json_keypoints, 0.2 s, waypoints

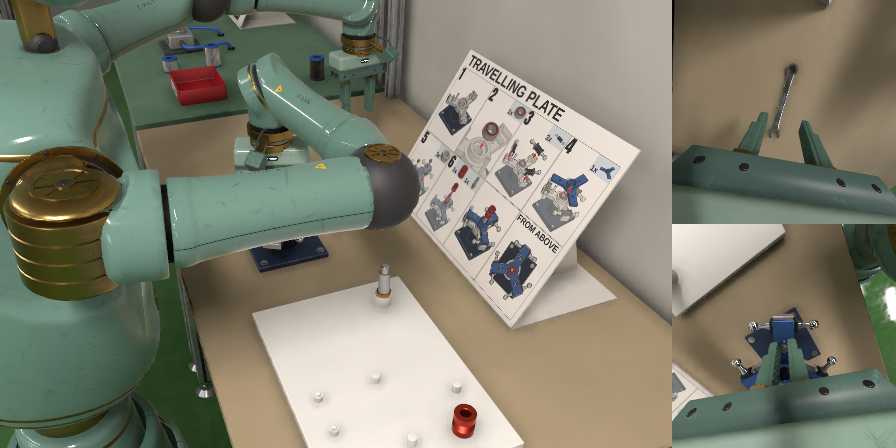R 364 34 86, -1 0 -100, -94 35 1, 12. L 646 329 94, 0 -1 -100, -99 -13 0, 44. Base. Camera 107 -796 640, 33 76 -56, 92 -40 0
{"right": {"points": [365.3, 34.0, 205.6, 379.7, 28.6, 85.5, 349.3, 39.8, 85.7]}, "left": {"points": [646.3, 329.6, 214.4, 614.2, 324.7, 94.5, 677.7, 333.0, 94.3]}, "base": [0.0, 0.0, 0.000]}

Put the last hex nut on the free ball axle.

{"right": {"points": [365.1, 33.1, 205.1, 384.1, 26.3, 85.1, 345.2, 40.4, 85.2]}, "left": {"points": [645.9, 328.7, 213.5, 613.8, 324.8, 93.6, 677.3, 332.8, 93.4]}, "base": [0.0, -0.1, 0.000]}
